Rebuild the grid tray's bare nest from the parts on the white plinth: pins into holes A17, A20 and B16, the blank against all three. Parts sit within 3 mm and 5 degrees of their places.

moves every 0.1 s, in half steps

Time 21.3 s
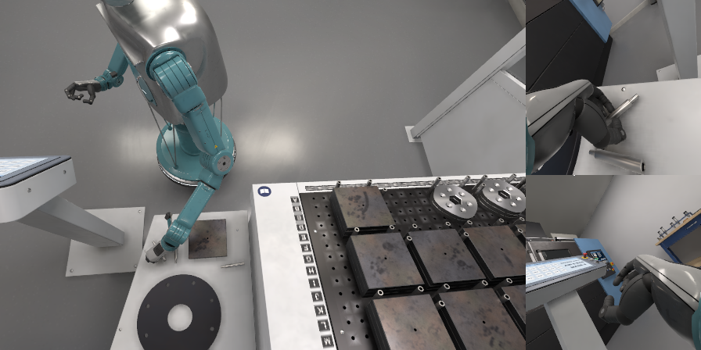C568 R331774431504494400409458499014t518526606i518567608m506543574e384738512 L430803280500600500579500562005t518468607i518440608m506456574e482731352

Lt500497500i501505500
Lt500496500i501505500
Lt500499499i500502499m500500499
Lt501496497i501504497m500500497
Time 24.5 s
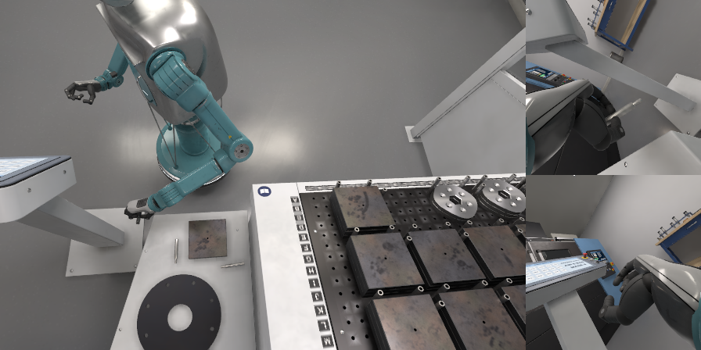C568 R331774431504494400409458499014t518526606i518567608m506543574e384738512 L409782310478591466597522497002t518466606i518443608m506455563e499726364

L465494554482532505500
L468496553482534505500
L468494553480534506500
L469494551480532506500e503490481
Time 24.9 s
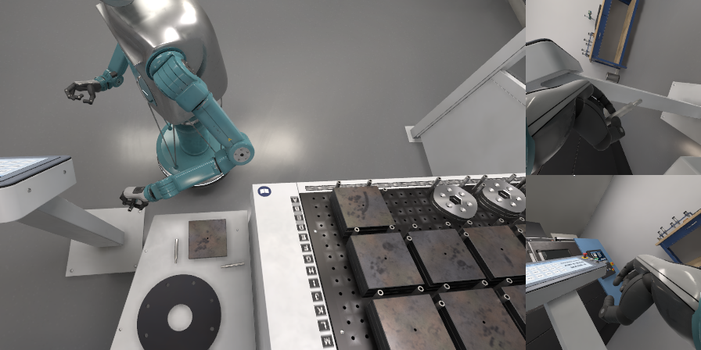C568 R331774431504494400409458499014t518526606i518567608m506543574e384738512 L402781321466585460593524471002t518466606i518443608m506455563e501723361

L469494551481532507500e499492480
L469494551481532507500e497488472
L470494550481532504500
L472496551481532504500
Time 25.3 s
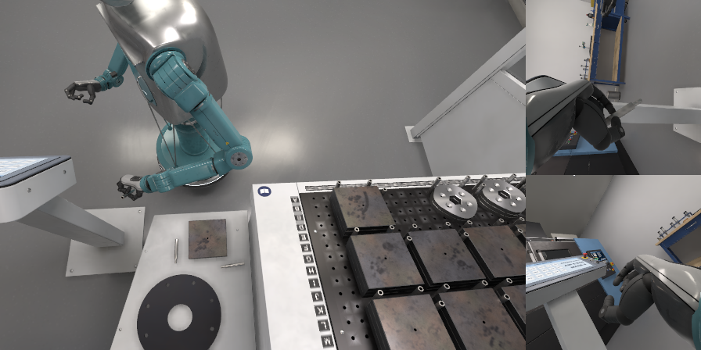C568 R331774431504494400409458499014t518526606i518567608m506543574e384738512 L395779332453577457583521448002t518466606i518443608m506455563e501722356

L473496549480532506500
L473494549481532507500
L474494547482532505500
L475494548481534504500
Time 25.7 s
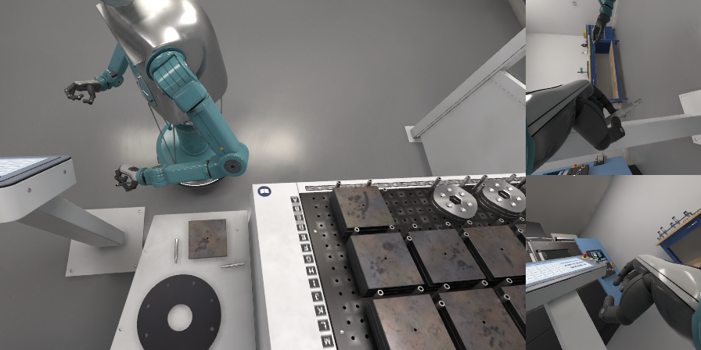C568 R331774431504494400409458499014t518526606i518567608m506543574e384738512 L388778343439568459566514426002t518466606i518443608m506455563e498720349

L476494547480534506500e479498474
L478494545480532506500e478502479
L479494543482530505500e478504483
L479494539483528503500e478504486
